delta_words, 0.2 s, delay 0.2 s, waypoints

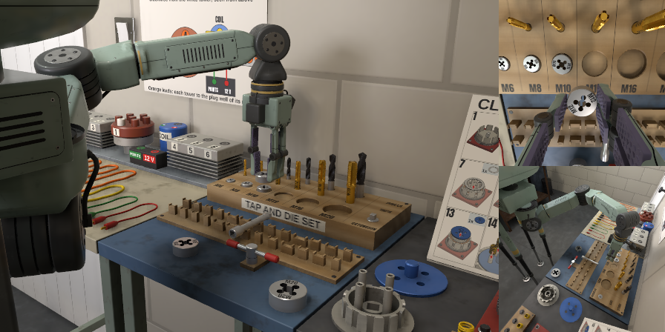R 34 315 987, -1 100 -1, 79 0 -61, 36. Base. Camera 416, 0 30 95, 100 -1 0

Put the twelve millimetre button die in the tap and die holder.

R right 39 down 28 away 18 tipaway 0 close 10 B500500500
